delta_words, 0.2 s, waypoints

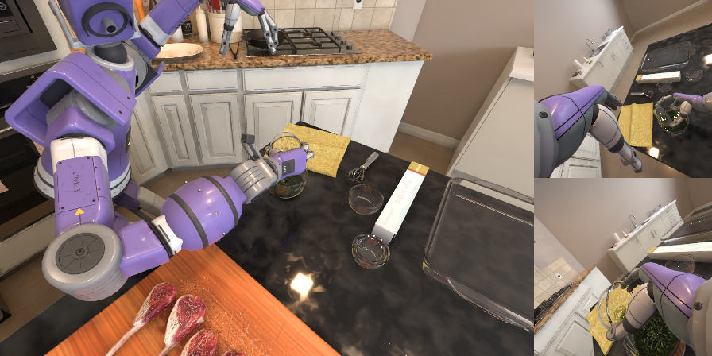R 55 423 581, -7 37 93, 100 0 8, 79, tips 15 -1 124, 24 92 125, 6 94 126, -10 43 56. L -43 195 666, 0 100 0, -99 0 -12, 96, tips 15 12 123, 21 -106 124, 4 -106 125, -13 -107 122. Camera 553, 0 67 74, 100 -1 0

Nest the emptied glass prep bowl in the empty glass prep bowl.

R right 1 near 7 tipaway 7 close 15t501521500i499487500m500490499r500500500 L right 0
